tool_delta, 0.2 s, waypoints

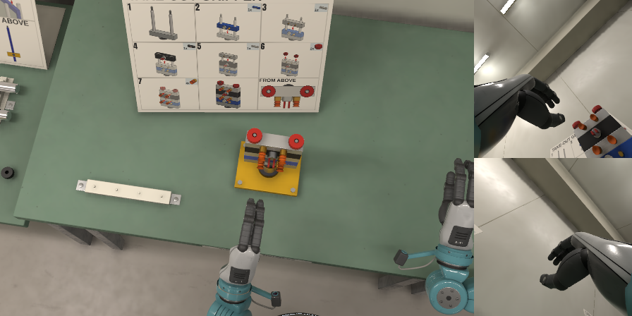R 416 934 286, 16 17 97, 2 -99 17, 33, tips 15 23 124, 21 71 125, 4 71 125. L 41 946 218, 15 0 99, -1 100 1, 23, tips 15 -28 125, 24 -66 126, 7 -66 126. Base. Camera 1960, 1 95 32, 100 -1 0

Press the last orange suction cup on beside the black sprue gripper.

done
